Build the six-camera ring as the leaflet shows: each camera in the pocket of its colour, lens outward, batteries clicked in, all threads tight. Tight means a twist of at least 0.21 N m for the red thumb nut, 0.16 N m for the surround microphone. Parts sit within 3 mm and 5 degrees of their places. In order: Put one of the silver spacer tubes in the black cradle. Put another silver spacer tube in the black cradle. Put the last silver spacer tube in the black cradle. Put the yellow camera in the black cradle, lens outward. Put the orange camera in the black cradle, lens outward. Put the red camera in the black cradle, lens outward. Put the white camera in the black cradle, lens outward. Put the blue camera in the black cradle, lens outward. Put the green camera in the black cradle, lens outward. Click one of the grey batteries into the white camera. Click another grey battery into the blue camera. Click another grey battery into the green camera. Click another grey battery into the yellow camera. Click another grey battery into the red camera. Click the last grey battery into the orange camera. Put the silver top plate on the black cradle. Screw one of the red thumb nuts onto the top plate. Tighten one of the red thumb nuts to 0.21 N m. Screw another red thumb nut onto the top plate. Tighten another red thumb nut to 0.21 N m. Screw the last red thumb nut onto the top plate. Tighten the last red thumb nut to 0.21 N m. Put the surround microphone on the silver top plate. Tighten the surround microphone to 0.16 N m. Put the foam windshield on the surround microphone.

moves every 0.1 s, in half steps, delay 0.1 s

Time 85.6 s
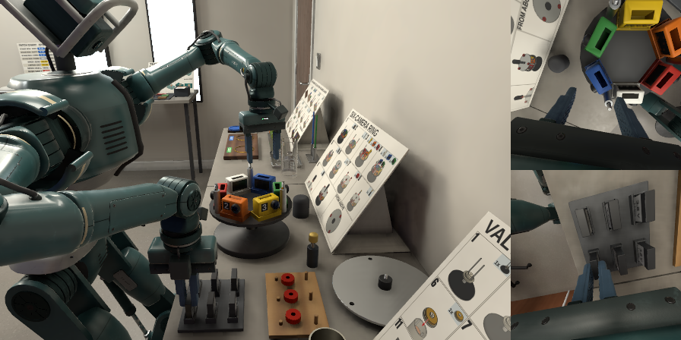C522 R468613377500600500600500502010e433536314 L503577470501600500406501465062e467508531

L446500621500452502500e422500603
L446502623502452502500e414512601
L446502623502452502500e406522594
L446502623502452502500e400538592
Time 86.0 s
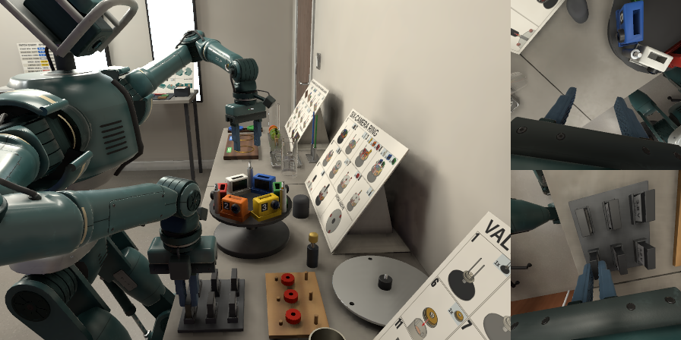C522 R468613377500600500600500502010e433536314 L492576495501600500424500435062e450507553

L450502615500454500500e403560584
L454504603500460500500e409568569
L461504589502470502500e421558549
L469502572502482502500
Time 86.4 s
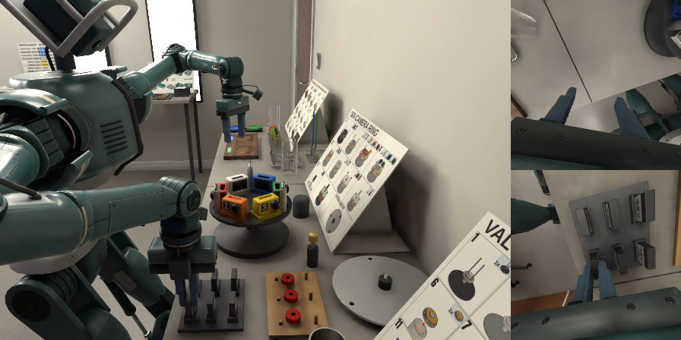C522 R468613377500600500600500502010e433536314 L481577518501600499447500415062e430518570

L481502550
L488504530
L494502514
hold
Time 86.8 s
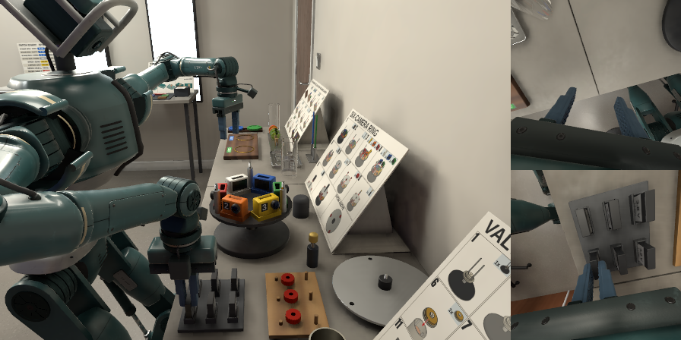C522 R468613377500600500600500502010e433536314 L477577527500600499451500413062e420526575

hold
hold
R500486500
R502466502
R500436506500504500500
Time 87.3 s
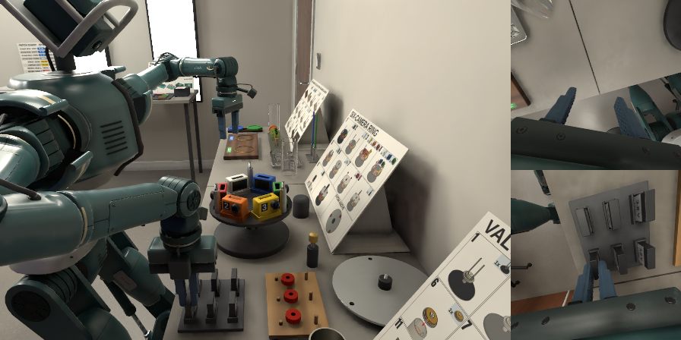C522 R468613377500600500600500502010e433536314 L477577527500600500451500413062e419526575

R500412512500510500500e492472498
R502396528500522500500e512458508
R507392546500532500500e538448523
R517400570498538502500e569434543
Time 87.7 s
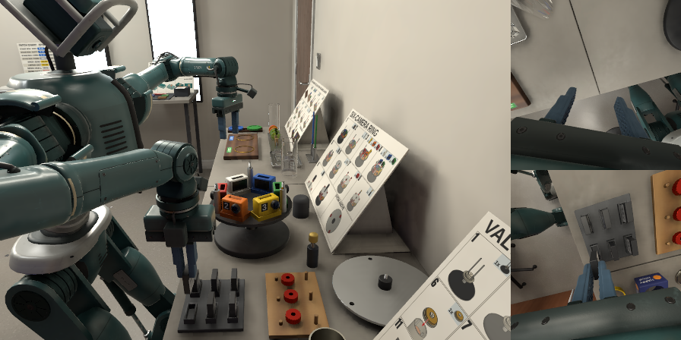C522 R468596380501600500600499494010e432530314 L477577527500600500451500413062e419526575

R525416590500540502500e587426563
R528430608500542500500e595422584
R526442616500540500500e588430595
R528454620500540500500e580438605
